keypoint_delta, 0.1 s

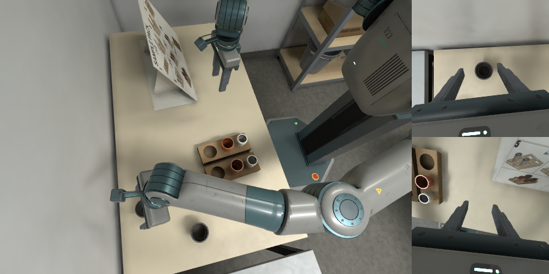R 84 602 482, 0 100 0, -31 0 95, 62. L -152 653 41, -38 91 -13, -32 0 95, 86. Camera 779, 6 92 39, 100 -6 0

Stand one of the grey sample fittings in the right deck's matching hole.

R500500500 L499505501
